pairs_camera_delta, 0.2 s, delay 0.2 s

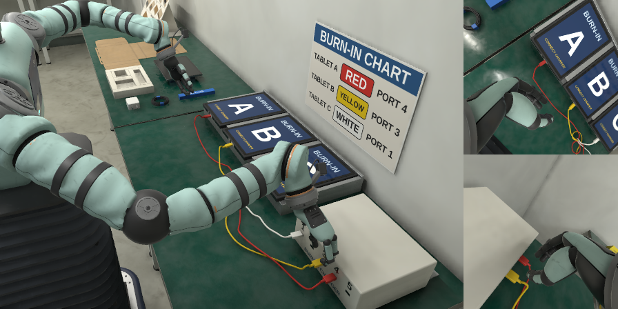R 184 198 775, 12 76 63, 41 54 -73, 26, tips 12 20 104, 18 58 105, 4 59 105. L -135 -216 1212, 60 74 -31, 11 -46 -88, 20, tips 12 -23 105, 18 -56 106, 3 -56 106. Base. Camera 720, 0 -82 -58

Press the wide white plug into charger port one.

R: position x=-21 y=-25 z=+37 rotation rx=-0.5 ry=+0.3 rz=+0.2 grip=+1 thumb thumb_x=+0 thumb_y=+0 thumb_z=+0 index index_x=+0 index_y=+1 index_z=+1 middle middle_x=+0 middle_y=+0 middle_z=+0 | L: position x=+0 y=+0 z=+0 thumb thumb_x=+0 thumb_y=+1 thumb_z=+0 index index_x=+0 index_y=+0 index_z=+0 middle middle_x=+0 middle_y=+0 middle_z=+0 | base forward=+0 left=+0 turn_left=+0.0
